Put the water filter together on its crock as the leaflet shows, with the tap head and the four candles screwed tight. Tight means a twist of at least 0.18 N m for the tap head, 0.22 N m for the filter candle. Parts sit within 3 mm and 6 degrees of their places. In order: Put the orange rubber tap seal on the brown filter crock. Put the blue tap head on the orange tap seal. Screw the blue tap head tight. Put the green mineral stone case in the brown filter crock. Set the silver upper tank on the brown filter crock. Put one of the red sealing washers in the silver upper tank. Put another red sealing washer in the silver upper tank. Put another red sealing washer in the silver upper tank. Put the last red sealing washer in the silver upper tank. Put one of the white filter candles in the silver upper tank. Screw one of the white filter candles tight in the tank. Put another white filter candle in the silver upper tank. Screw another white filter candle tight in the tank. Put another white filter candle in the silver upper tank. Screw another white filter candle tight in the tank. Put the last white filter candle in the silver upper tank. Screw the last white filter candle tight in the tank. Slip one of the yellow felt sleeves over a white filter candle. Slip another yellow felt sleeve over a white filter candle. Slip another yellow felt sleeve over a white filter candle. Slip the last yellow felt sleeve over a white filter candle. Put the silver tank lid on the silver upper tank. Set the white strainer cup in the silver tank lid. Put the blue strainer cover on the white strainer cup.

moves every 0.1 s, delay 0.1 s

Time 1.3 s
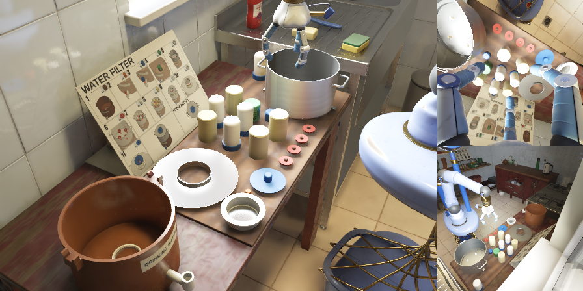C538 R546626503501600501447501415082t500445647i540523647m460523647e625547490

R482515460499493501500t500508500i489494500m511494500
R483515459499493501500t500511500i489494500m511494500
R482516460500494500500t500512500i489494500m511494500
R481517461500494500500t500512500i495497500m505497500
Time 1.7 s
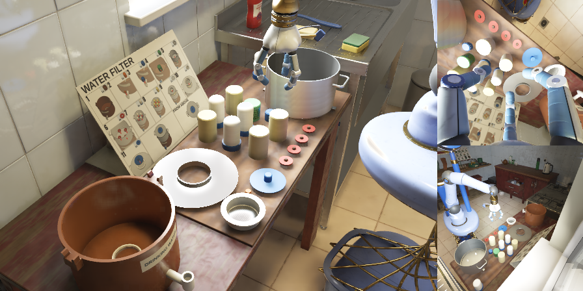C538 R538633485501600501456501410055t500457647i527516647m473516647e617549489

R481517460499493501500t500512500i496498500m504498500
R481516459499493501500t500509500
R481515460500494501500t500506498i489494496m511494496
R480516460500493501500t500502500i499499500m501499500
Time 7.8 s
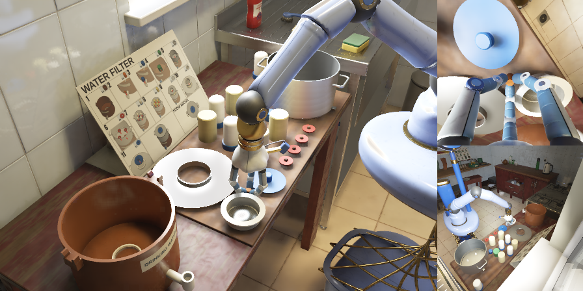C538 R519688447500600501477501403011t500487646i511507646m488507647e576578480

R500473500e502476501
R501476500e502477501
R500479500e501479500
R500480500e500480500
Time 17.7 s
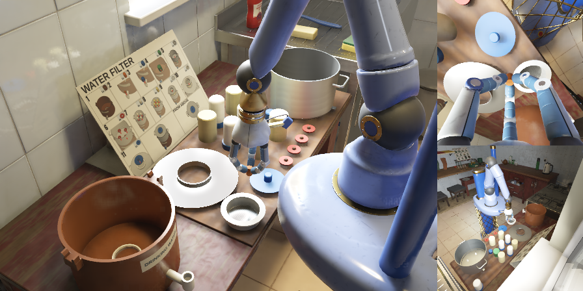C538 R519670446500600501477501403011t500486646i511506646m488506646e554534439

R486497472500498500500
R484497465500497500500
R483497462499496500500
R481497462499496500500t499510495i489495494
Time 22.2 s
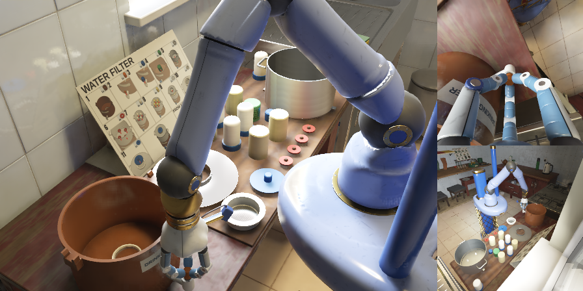C538 R484676377499600500499500400010t500486646i511506646m488506646e519548409

R500503500
R500503500
R500503500
hold
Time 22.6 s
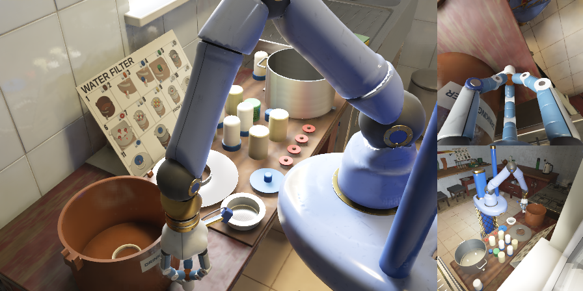C538 R484677377500600500499500400010t500486646i511506646m488506646e519548409

R500501500
hold
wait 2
Rt500505498i495497498m506495497
Rt500501500i499500500m501500500
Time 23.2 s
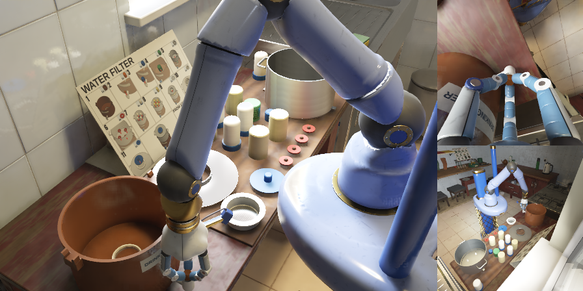C538 R484678377499600500499500400011t500486646i511506646m488506646e518549408

Rt500499500i501500500m499500500
Rt500498499i501501499m499500499
Rt500498499i502501499m499500499
Rt500498500i503501500m498501500
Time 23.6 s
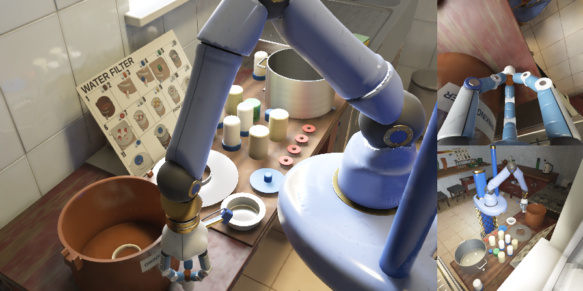C538 R484678377499600500499500400015t500484646i513507646m486507646e518549408

Rt500495500i506503500m494504500
Ri505503501
Rt500497500m497503500
Rt500499501
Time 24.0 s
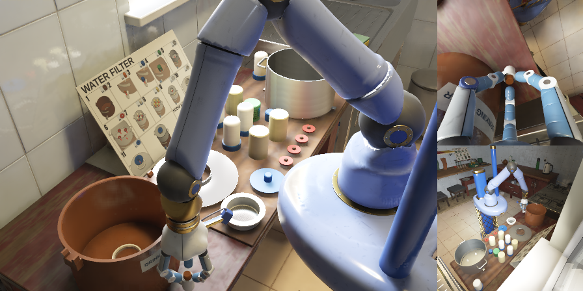C538 R484678377499600500499500400026t500479646i518509646m482510646e518549408

Ri501501500
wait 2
R500495500t500494500i505503500m495503501
R501489500t500491500i508505500m492504501
R502478501t500492500
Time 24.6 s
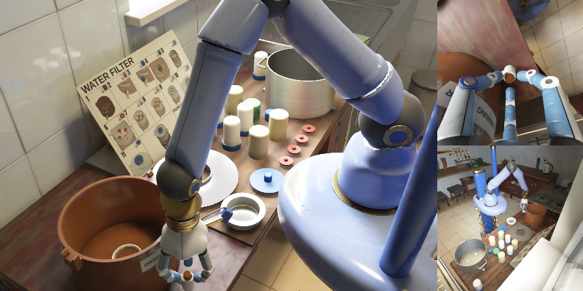C538 R484676377499600500499500400033t500475647i521512646m479512647e519548408

R503469502500500499500
R503464508500503499500
R505465515501506499500
R510474527501510498500
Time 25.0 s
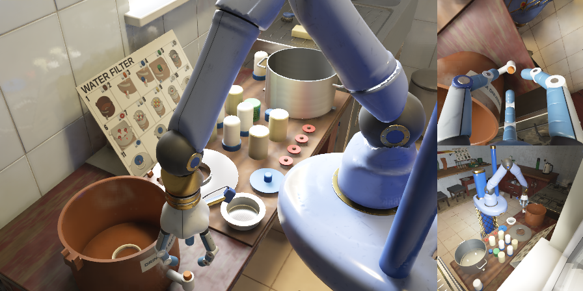C538 R485663379500600501496501400045t500469647i527515647m474515647e527541412

R515483537501514498500
R516489542501516498500
R515492543502516498500
R515493544502516498500
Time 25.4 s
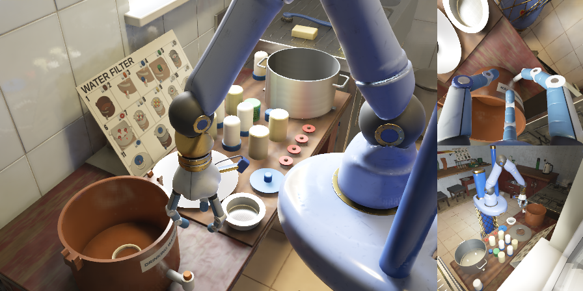C538 R491656395502600502475502403045t500469647i527515647m474515647e539534417

R515493544502515498500
R516493544503516499500
R515492543503516499500
R516492542502516499500
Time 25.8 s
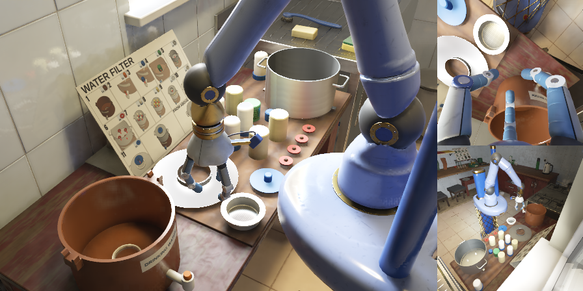C538 R498653415504600504453506412045t500469647i527515647m474515647e548530420

R516492543503516499500
R516492545503516498500
R514492545503515499500
R514494544503515499500
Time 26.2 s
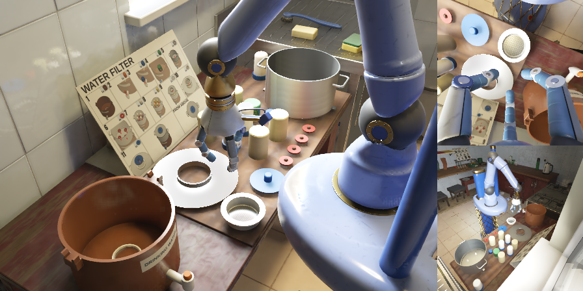C538 R505649434507600506433509426045t500469647i527515647m474515647e555528421

R516496544503515499500
R515498544504515499500
R514499544504515499500
R515499544504515500500
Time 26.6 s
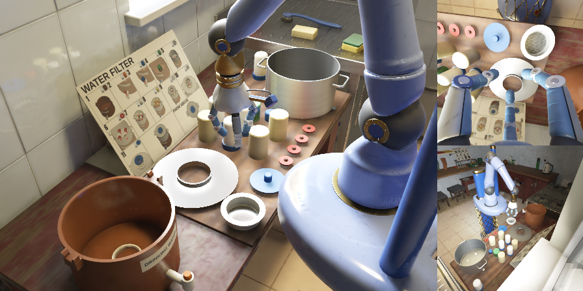C538 R511648453509599508418512444045t500469647i527515647m474515647e558528424

R515499543503514500500
R515499543503514500500
R515500544504514500500
R516501544504514499500
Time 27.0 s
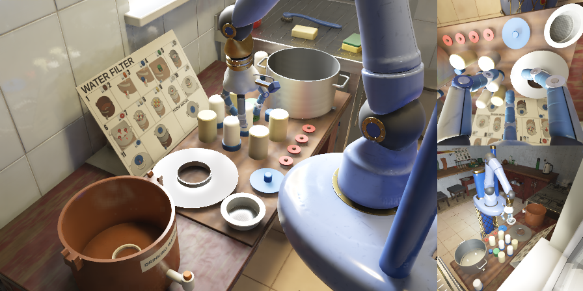C538 R518647473511599509408514464045t500469647i527515647m474515647e558530430

R516500545504514499500
R516500546504514500500
R517500545504514500500
R518499543504513500500
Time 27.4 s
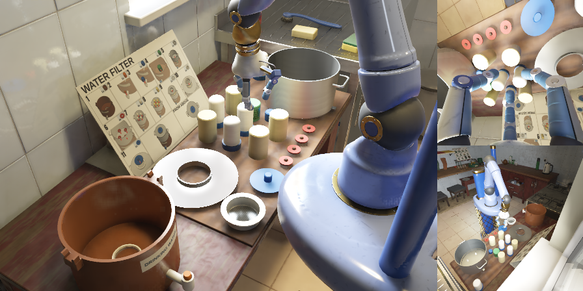C538 R525648493514598511402515486045t500469647i527515647m474515647e557533438

R518499542505513500500
R518500543505514501500
R517501545504514501500
R516502546504513500500
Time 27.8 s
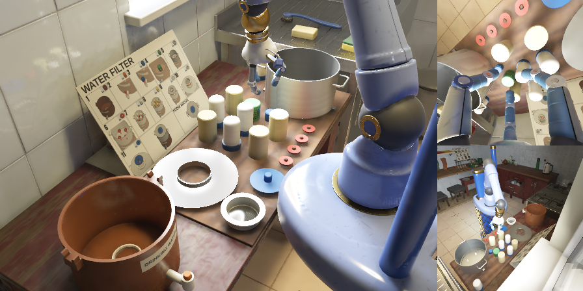C538 R532647512516598514401515507045t500469647i527515647m474515647e556537447

R515504544505513500500
R513511538505511501500
R511519531504509501500
R507525520503506500500
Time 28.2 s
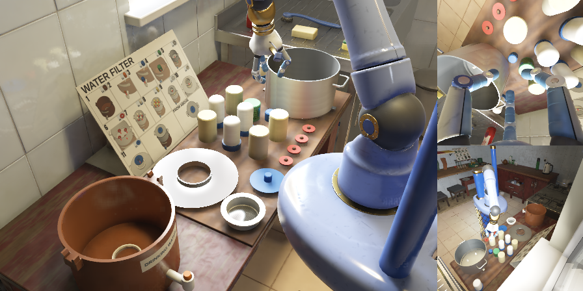C538 R539651530518597516404513526045t500469647i527515647m474515647e555544457

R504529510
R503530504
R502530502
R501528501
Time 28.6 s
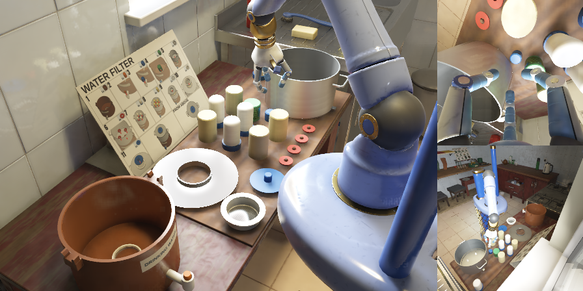C538 R541664534519597516405513530045t500469647i527515647m474515647e552552464

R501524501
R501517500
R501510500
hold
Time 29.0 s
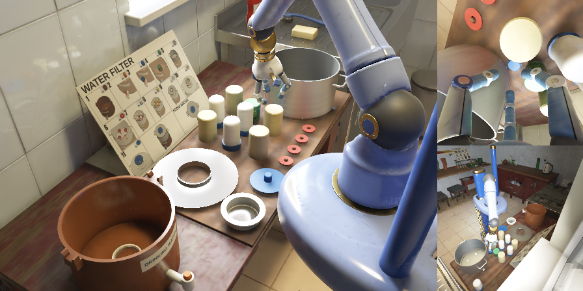C538 R541673535519597517405513529045t500469647i527515647m474515647e550557468

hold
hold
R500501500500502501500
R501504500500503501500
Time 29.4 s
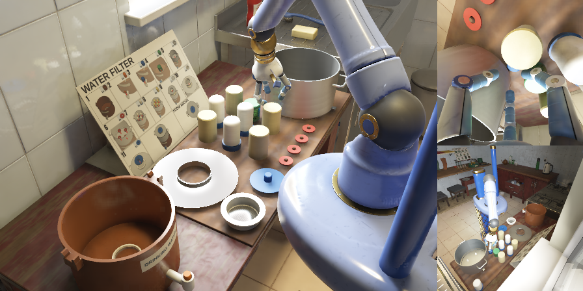C538 R541674535518597517405513530045t500469647i527515647m474515647e550558469

R501507500500503500500
R501510500501504500500
R500513501501504501500
R500514501500503501500
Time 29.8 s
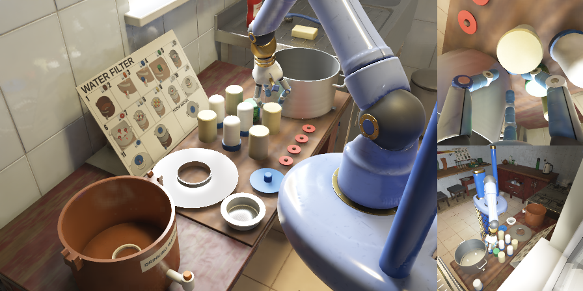C538 R542677535519597516407512535045t500469647i527515647m474515647e549560470

R500514500
R500514500
R501515500
R501515499
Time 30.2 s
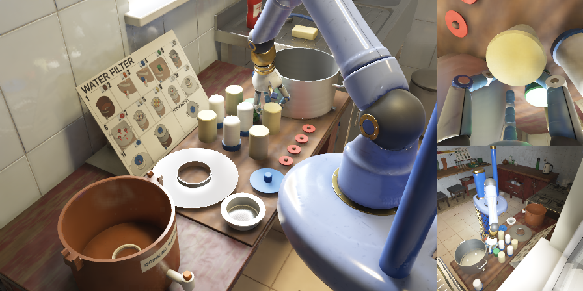C538 R542684535518597516408511537045t500469647i527515647m474515647e548564472

R501513499
R500510499
R500507500
R500505500
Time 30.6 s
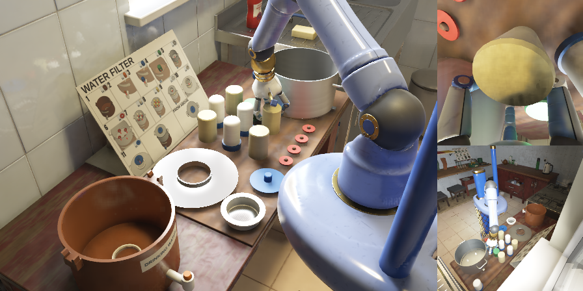C538 R542689535518597516408511537045t500469647i527515647m474515647e547567474

hold
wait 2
Rt500506500i496498500m506497500
hold
Rt500506500i496498500m506497499
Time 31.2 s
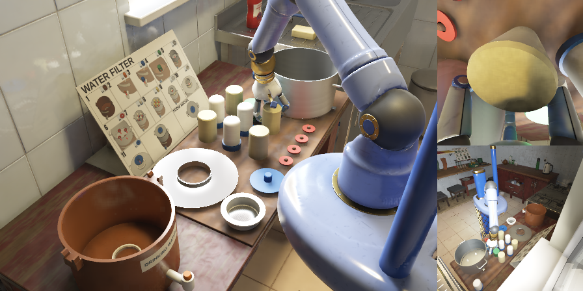C538 R542690535518597516408511537043t500470647i526515647m475515647e547568474

Rt500506500i496498500m506497499
Rt500501499i496498500m501499499
Rt500500499i496497500
Rt500507497i493496497m508494496
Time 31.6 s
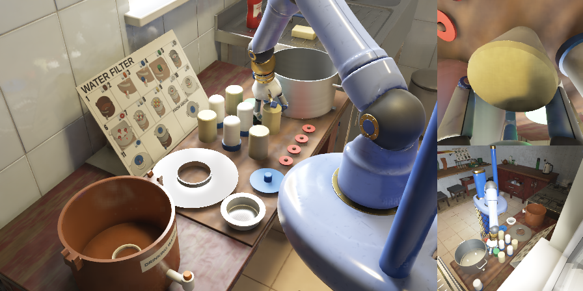C538 R542690535518597516408511537034t500476647i522513647m479513647e547568474

Rt500514495i487492494m516490493
Rt500514495i487492493m516491493
hold
hold
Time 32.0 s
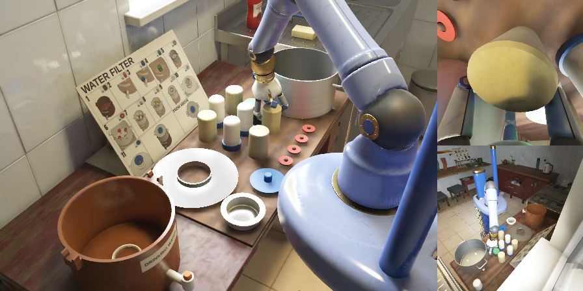C538 R542690535518597516408511537031t500477646i521512646m480512646e547568474

R501498500m515490493
R501494500
R501489500
R500485499
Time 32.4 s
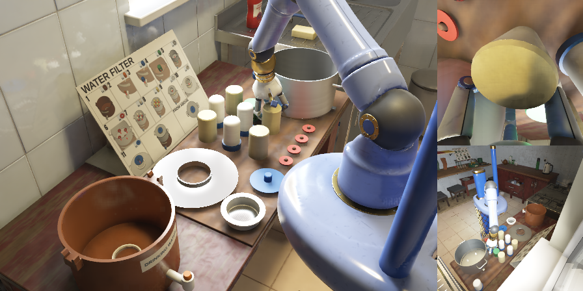C538 R542689535518597516408511537031t500477646i521512646m481512646e547567474

R500481499
R499479499
R500477500
R501475499
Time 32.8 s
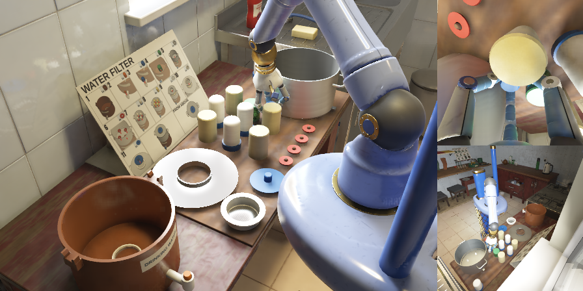C538 R542681535518597516408511537030t500477646i521512646m481512646e548562471

R501470498
R500464497
R497458496t500513495i485492493m515489492
R494458492499498499500t500515494i483491491m517488491
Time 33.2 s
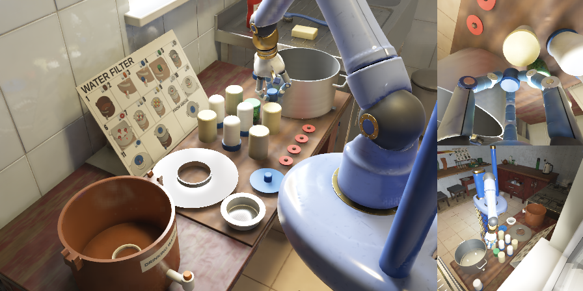C538 R542668534518597516408511537030t500477646i521512646m481512646e551554466

R490464482499493500500t500516493i481490490m519487490
R487474472499488500500t500517493m520487489
R486486466498486500500
R485495464498484501500i482489490
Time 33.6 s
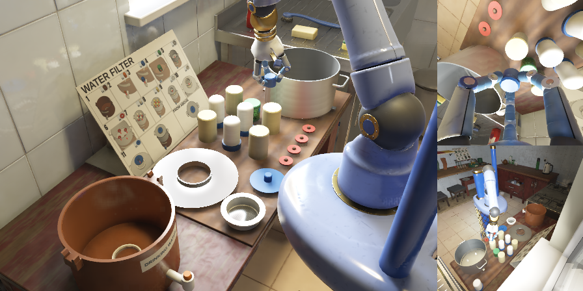C538 R538653526516597518404511527030t500478646i520512646m480512646e554543456

R484499463498483501500
R485500462498484500500
R485501461498484500500
R485501460498483501500t500514494i485490492m518489491
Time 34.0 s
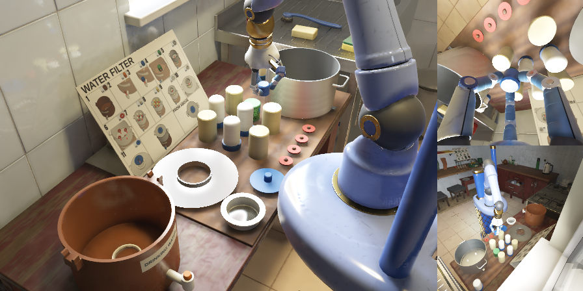C538 R532651510511598519401511503030t500478646i520512646m480512646e556537446

R486499460499483501500t500512495i487491493m516490492
R487498459500484500500t500514494i484490492m518489491
R487498460500484500500t500512495i486492493m516490492
R486499461499483500500
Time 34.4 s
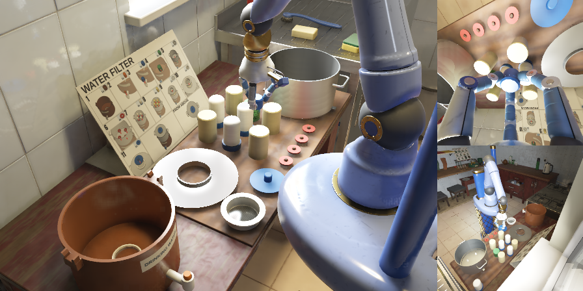C538 R526651492506598521403510478030t500478646i520512646m481512646e558532437

R486499462499483500500t500514495i484490492m518488491
R486499460500483500500t500512495i486491493m516490492
R487499459500484500500t500514494i484490492m518489491
R487499459499484500500t500512495i486492493m515490492
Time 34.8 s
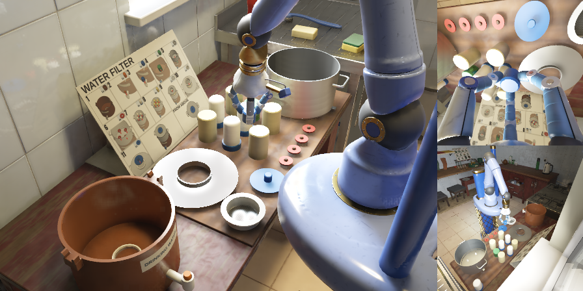C538 R520651475500598522412511454030t500478647i520512646m481512646e560528428

R486500461499483500500t500514494i484491492m517489491
R485501464500483500500t500516493i482490490m519488489
R485500465500484500500i481489490m520487489
R486500464499484500500t500514494i484491492m517489491
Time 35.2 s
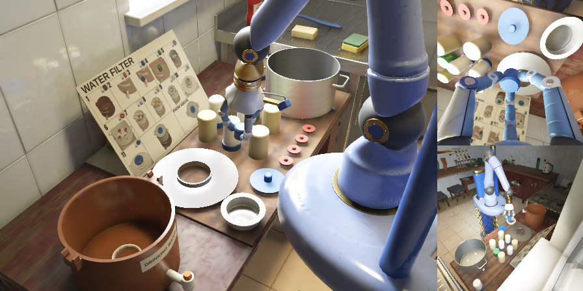C538 R514651458495597522427511433030t500478646i520512646m481512646e562526421

R488502463499483499500t500515493i482490491m519488490
R489503464499483499500t500516493i481489490m520487489
R487502463499484500500
R486501461499484500500
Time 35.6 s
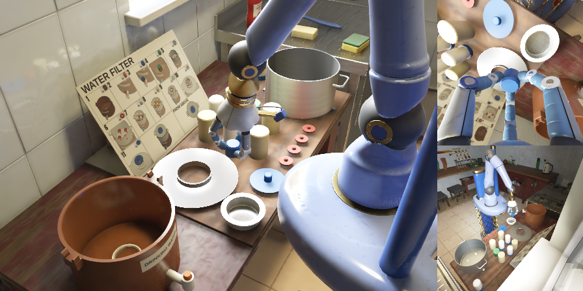C538 R508651442491598520446512417029t500478646i520512646m481512646e562526417

R487502461499483500500
R489502463499483500500
R490502465499484500500
R489501464498483500500
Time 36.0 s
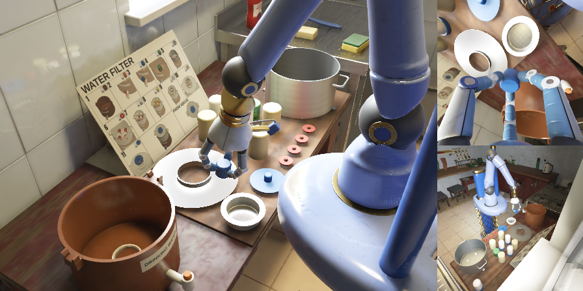C538 R503652425486598517468512406029t500478646i520512646m481512646e560526414

R489501464498483501500
R490502464499484501500
R490501464500484501500
R489501463500483501500t499511495i488492494m515491493
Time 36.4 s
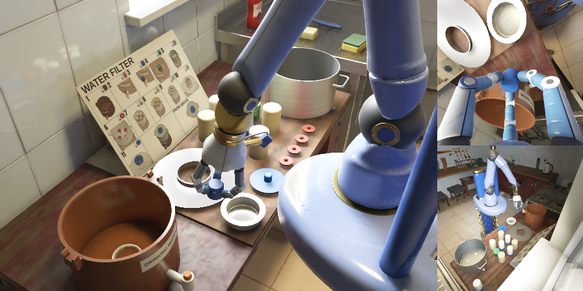C538 R498652409482598512492511401029t500478646i520512646m481512646e557527412

R489502463500483501500
R489502465500484501500
R489506468500484501500t499512495
R489510472499485501500t499512496i487493494
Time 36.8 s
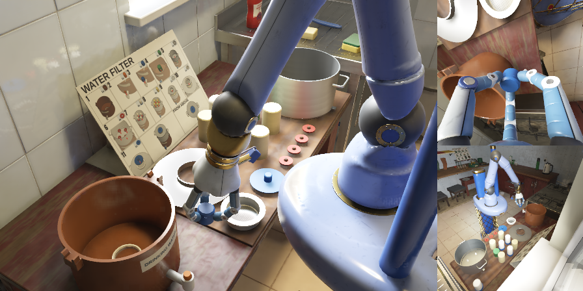C538 R493653393479597508518512402030t500477646i520511646m481512646e551528411

R488514476499487501500t499512495i486492493
R488515480500490501500t499514494i484491492m517489491
R490515483500492501500t499516493i482490491m519488490
R491513487499493501500t499516493i481489490m520488489
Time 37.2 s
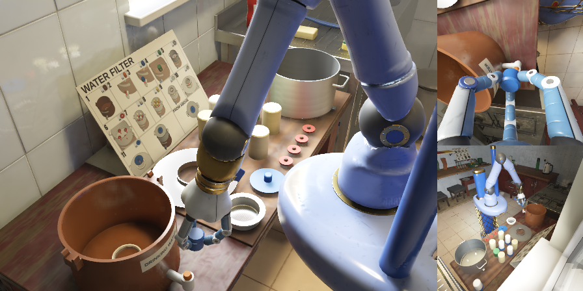C538 R488659382477597503536512408030t500478646i520511646m481512646e541533409

R493509491499495500500t499516493
R495505494500497500500t499514494i484491492m517489491
Rt499511495i487493494m514491493
Rt499511495
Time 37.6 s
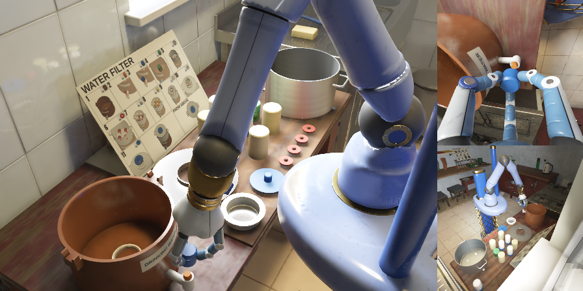C538 R485663377476597501544512411029t500478646i520512646m481512646e534536407

Rt499511495
R500500500t499511496
hold
R499501500
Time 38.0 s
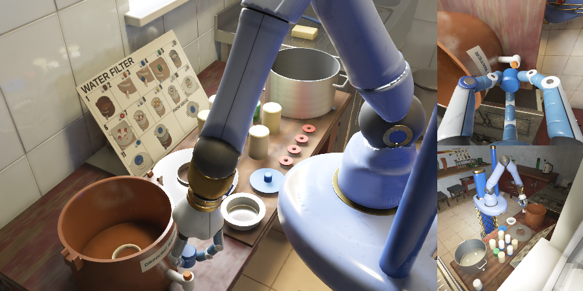C538 R485663377476597501544512411030t500477646i520512646m481512646e534536407

R499503500500501499500
R498506499500502497500
R498508500500503496500
R499511500500503495500
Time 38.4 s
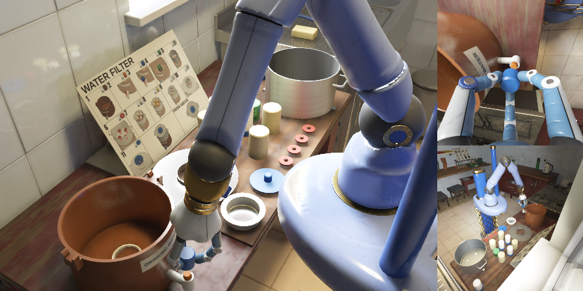C538 R484665377479598502542511410030t500477647i520512646m480511646e532537407

R499512500500503495500
R499512500500503496500
R499512500500502498500
R500511500500501499500
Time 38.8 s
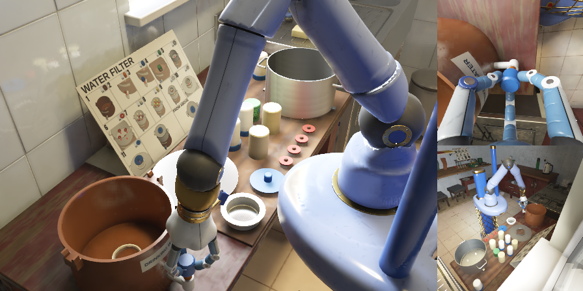C538 R484671377486599503539508408030t500477647i520512646m480511646e526542409

R501509500
R500507500
R500504499
R500502500t499512495i488492494m515492493
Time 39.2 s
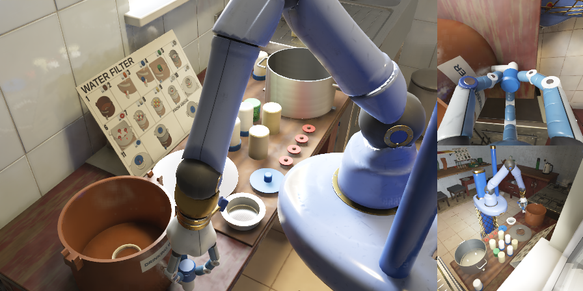C538 R484675377486599503538508408030t500477647i520512646m480511646e523544407

hold
hold
R500499500
hold
hold
